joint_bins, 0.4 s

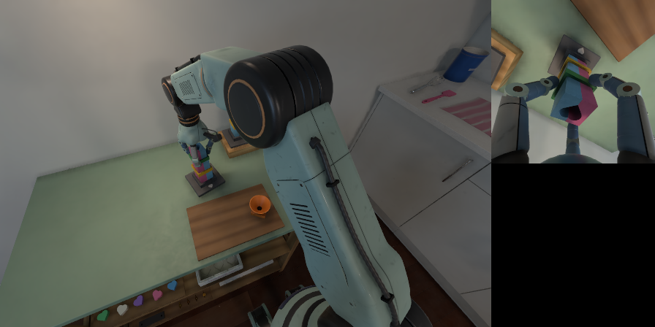R joints -15 32 78 -2 62 -87, 548 150 150, 0 0 -100, -23 97 0, 55, tips 0 -33 146, 32 17 146, -33 18 147. Torso joints 280. Base. Camera 44 181 667, 60 -25 -76, -38 -92 0

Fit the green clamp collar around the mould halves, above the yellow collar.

128 129 129 128 126 128 96 128 125 128 137 129 130 119 130 130 128 128 128 128
